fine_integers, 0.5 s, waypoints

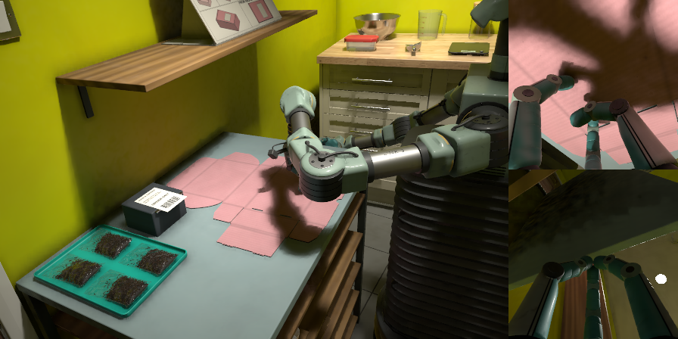R 549 -125 746, 3 94 35, -59 -27 77, 3, tips 0 -10 147, 8 5 147, -8 4 147. L 486 209 817, 0 1 -100, 100 0 0, 46, tips 0 -21 114, 34 -17 146, -29 -17 145. Base. Camera 81 1142 1413, 45 -75 -48, -88 -47 -8
54914,-12545,74613,-4483,14806,21086,252,0,-954,14669,784,469,14685,-796,442,14674,48605,20899,81674,-22124,-22230,-71,4611,0,-2150,11425,3420,-1730,14573,-2875,-1686,14541,0,0,0

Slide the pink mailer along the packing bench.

54393,-12146,74855,-2868,15929,23158,259,0,-992,14656,719,442,14629,-816,440,14691,46706,16306,81154,-22123,-22232,-20,4876,0,-2140,11482,3267,-1921,14650,-3373,-1919,14661,-8,7,2
